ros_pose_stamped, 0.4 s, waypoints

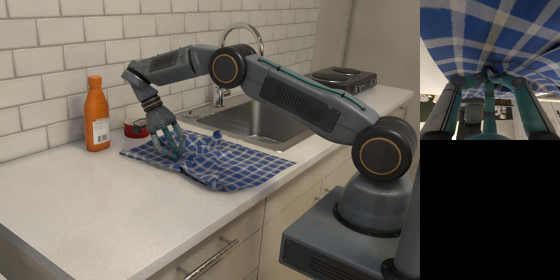R 616 46 930, -48 -15 -87, -14 -96 25, 0, tips 0 -10 145, 5 5 144, -6 2 142. Camera -139 882 1412, 56 -74 -36, -78 -62 5
pose: {position: {x: 0.6163, y: 0.0462, z: 0.9298}, orientation: {x: 0.961, y: -0.101, z: -0.237, w: 0.104}}
gripper: {position: 0.0000}
thumb: {thumb_x: 0.0000, thumb_y: -0.0102, thumb_z: 0.1446}
index: {index_x: 0.0050, index_y: 0.0047, index_z: 0.1436}
middle: {middle_x: -0.0055, middle_y: 0.0021, middle_z: 0.1425}

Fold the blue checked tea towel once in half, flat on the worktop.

pose: {position: {x: 0.6096, y: 0.0437, z: 0.9612}, orientation: {x: 0.961, y: -0.100, z: -0.236, w: 0.104}}
thumb: {thumb_x: 0.0000, thumb_y: -0.0019, thumb_z: 0.1404}
index: {index_x: -0.0045, index_y: -0.0026, index_z: 0.1372}
middle: {middle_x: 0.0030, middle_y: -0.0014, middle_z: 0.1372}
